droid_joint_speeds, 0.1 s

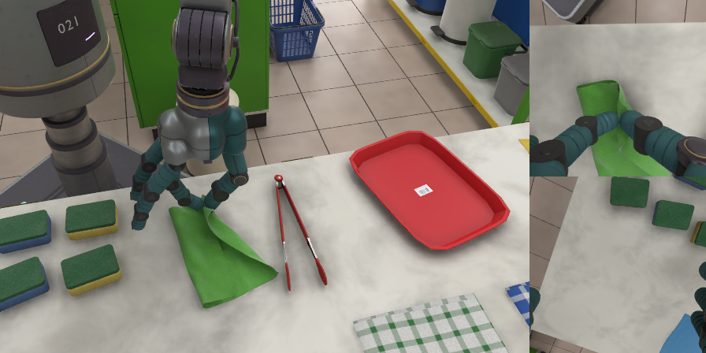R joints 43 26 3 97 -23 46 -96, 523 -663 276, 0 0 -100, 34 94 0, 202, tips 0 -119 232, 37 116 235, 0 116 235, -37 116 235. L joints -8 76 22 81 -53 48 -75, 661 -180 63, -7 -6 -100, 71 69 -9, 0, tips 0 17 232, 37 -124 232, 0 -10 235, -37 -124 232. Torso joints 236. Camera 1102 -658 797, -37 58 -72, 85 53 0

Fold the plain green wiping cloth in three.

[0.00, 0.00, 0.00, 0.00, 0.00, 0.00, 0.00, 0.00, 0.000, 0.000, 0.000, 0.000, 0.000, 0.000, 0.000, 0.000, 0.000, 0.000, 0.000, 0.000, 0.12, 0.06, 0.15, -0.02, -0.01, 0.12, -0.61, 1.00, 0.000, 0.000, 0.000, 0.000, 0.000, 0.000, 0.000, 0.000, 0.000, 0.000, 0.000, 0.000, 0.000]
